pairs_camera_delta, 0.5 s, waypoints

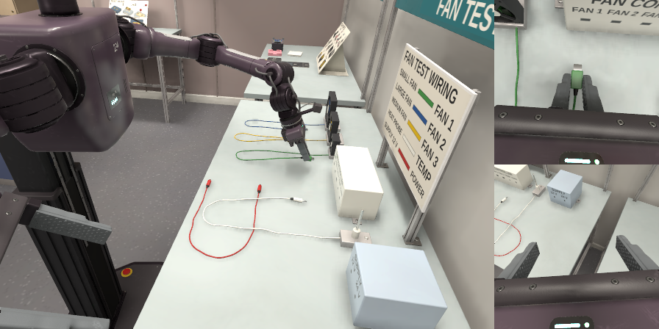R -144 103 287, 76 38 53, 35 45 -82, 110. L 196 -31 1016, 42 80 43, -18 53 -83, 16. Base. Camera 587, 2 -84 -55

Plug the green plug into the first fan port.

R: position x=+1 y=+0 z=+0 | L: position x=+42 y=+13 z=-10 rotation rx=+0.1 ry=-1.3 rz=-0.8 grip=-16 | base forward=+0 left=+0 turn_left=+0.0
